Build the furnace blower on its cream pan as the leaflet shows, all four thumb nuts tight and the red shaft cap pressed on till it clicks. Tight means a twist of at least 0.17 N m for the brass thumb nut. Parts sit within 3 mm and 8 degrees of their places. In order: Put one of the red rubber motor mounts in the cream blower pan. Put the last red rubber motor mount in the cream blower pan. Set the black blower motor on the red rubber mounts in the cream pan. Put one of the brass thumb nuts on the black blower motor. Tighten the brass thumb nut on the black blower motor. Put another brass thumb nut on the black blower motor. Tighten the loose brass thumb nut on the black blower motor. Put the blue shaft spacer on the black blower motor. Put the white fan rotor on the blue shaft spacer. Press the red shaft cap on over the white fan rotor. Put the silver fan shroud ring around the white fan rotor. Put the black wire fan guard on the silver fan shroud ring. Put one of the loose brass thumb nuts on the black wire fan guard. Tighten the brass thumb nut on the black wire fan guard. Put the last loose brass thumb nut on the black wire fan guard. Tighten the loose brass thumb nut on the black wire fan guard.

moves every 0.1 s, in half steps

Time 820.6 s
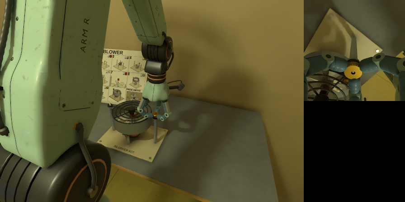C532 R503599382499600500476500403019t500481632i515508631m486508632e479472329

R500498500500434500500t500497500i502501500m498502500
R500500500500406500500t500495499i504502499m496502499
R500500500501390502500t500494500i506503500m494504500
R500500500501382502500t500497500i506504500
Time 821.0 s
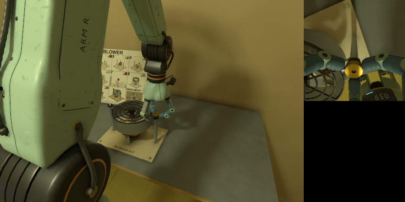C532 R502599382499600500539500408029t500476632i519510631m482511631e479472329

R500500500503380501500t500499501i504502501
R500500500502384499500i501501501
R500500500500382500500
R500500500501382502500
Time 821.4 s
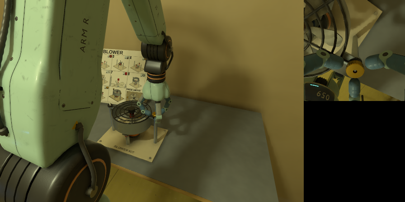C532 R502599382500600499596500474035t500474633i522513632m478513632e479472329

R501500502501382502500
R500500500500384500500m500500501
R500500500500382500500
R500500500501382502500
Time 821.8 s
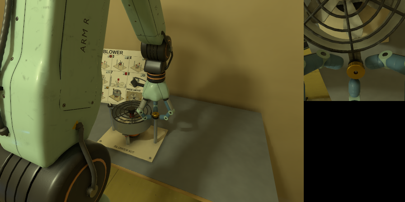C532 R503599382500600499582500558035t500475633i522513633m478513633e479472329

R500500500501380502500
R500500500501382502500
R500500500501382502500
R500500500502382499500
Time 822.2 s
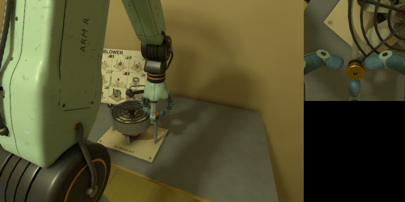C532 R503599382500600499505501600035t500475633i522513633m478513633e479472329

R500500500502382499500
R498500501500384500500
R500500500500382500500
R500500500500382500500
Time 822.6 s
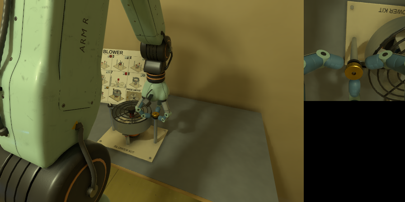C532 R502599382501600500425500566035t500475633i522513633m478513633e479472329

R500500500500382500500
R500500500501382502500
R500500500501382502500
R500500500500382500500
